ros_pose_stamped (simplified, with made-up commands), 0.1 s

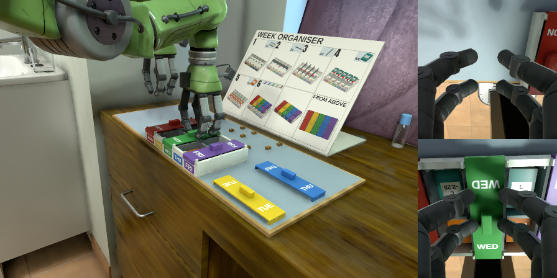R 464 -15 60, 0 0 -100, -1 -100 0, 23, tips 18 -19 147, 18 19 147, -18 19 147, -18 -19 147. L 461 171 114, 0 0 -100, 0 -100 0, 19, tips 18 18 147, 18 -18 147, -18 -18 147, -18 18 147. Base. Camera 81 -541 309, 57 73 -39, 80 -60 4
right_pose: {position: {x: 0.4637, y: -0.0153, z: 0.0598}, orientation: {x: -1.000, y: 0.004, z: -0.001, w: 0.002}}
right_gripper: {position: 0.0228}
right_thumb: {thumb_x: 0.0183, thumb_y: -0.0195, thumb_z: 0.1468}
right_index: {index_x: 0.0184, index_y: 0.0193, index_z: 0.1467}
right_middle: {middle_x: -0.0184, middle_y: 0.0185, middle_z: 0.1470}
right_ring: {ring_x: -0.0184, ring_y: -0.0186, ring_z: 0.1469}
left_pose: {position: {x: 0.4607, y: 0.1710, z: 0.1138}, orientation: {x: 1.000, y: 0.000, z: -0.001, w: 0.002}}
left_gripper: {position: 0.0194}
left_thumb: {thumb_x: 0.0184, thumb_y: 0.0176, thumb_z: 0.1469}
left_index: {index_x: 0.0184, index_y: -0.0178, index_z: 0.1468}
left_middle: {middle_x: -0.0184, middle_y: -0.0179, middle_z: 0.1467}
left_ring: {ring_x: -0.0184, ring_y: 0.0180, ring_z: 0.1466}
base: {forward: 0.0000, left: 0.0000, turn_left: 0.000}

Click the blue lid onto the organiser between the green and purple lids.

right_pose: {position: {x: 0.4636, y: -0.0193, z: 0.0681}, orientation: {x: -1.000, y: 0.030, z: 0.000, w: 0.002}}
right_gripper: {position: 0.0216}
right_thumb: {thumb_x: 0.0183, thumb_y: -0.0198, thumb_z: 0.1463}
right_index: {index_x: 0.0184, index_y: 0.0183, index_z: 0.1467}
right_middle: {middle_x: -0.0184, middle_y: 0.0183, middle_z: 0.1470}
right_ring: {ring_x: -0.0184, ring_y: -0.0176, ring_z: 0.1470}
left_pose: {position: {x: 0.4606, y: 0.1710, z: 0.1138}, orientation: {x: 1.000, y: 0.000, z: -0.001, w: 0.002}}
left_gripper: {position: 0.0198}
left_index: {index_x: 0.0184, index_y: -0.0183, index_z: 0.1470}
left_middle: {middle_x: -0.0184, middle_y: -0.0184, middle_z: 0.1468}
left_ring: {ring_x: -0.0184, ring_y: 0.0178, ring_z: 0.1467}
base: {forward: 0.0000, left: 0.0001, turn_left: 0.000}
